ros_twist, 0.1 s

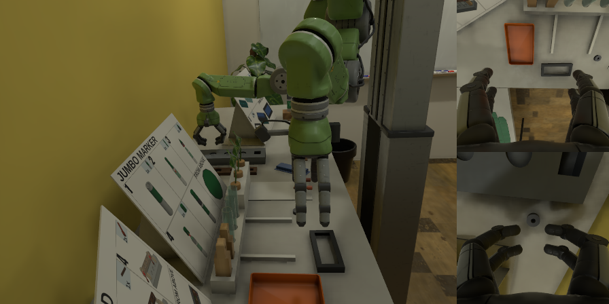R 504 -270 32, 1 -7 -100, 99 13 0, 35, tips 18 -25 131, 18 25 131, -18 25 131, -18 -25 131. L 172 474 213, 0 0 -100, 0 -100 0, 126, tips 18 74 147, 18 -74 147, -18 -74 147, -18 74 147. Base. Camera 222 1015 526, 15 -91 -38, -99 -13 -8

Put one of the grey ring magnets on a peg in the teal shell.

right_twist: {linear: {x: 0.000, y: -0.002, z: -0.098}, angular: {x: 0.00, y: 0.00, z: 0.00}}
right_gripper: {position: 0.035}
right_thumb: {thumb_x: 0.000, thumb_y: 0.000, thumb_z: 0.000}
right_index: {index_x: 0.000, index_y: 0.000, index_z: 0.000}
right_middle: {middle_x: 0.000, middle_y: 0.000, middle_z: 0.000}
right_ring: {ring_x: 0.000, ring_y: 0.000, ring_z: 0.000}
left_twist: {linear: {x: 0.000, y: 0.000, z: 0.000}, angular: {x: 0.00, y: 0.00, z: 0.00}}
left_gripper: {position: 0.126}
left_thumb: {thumb_x: 0.000, thumb_y: 0.000, thumb_z: 0.000}
left_index: {index_x: 0.000, index_y: 0.000, index_z: 0.000}
left_middle: {middle_x: 0.000, middle_y: 0.000, middle_z: 0.000}
left_ring: {ring_x: 0.000, ring_y: 0.000, ring_z: 0.000}
cmd_vel: {linear: {x: 0.000, y: 0.000}, angular: {z: 0.00}}
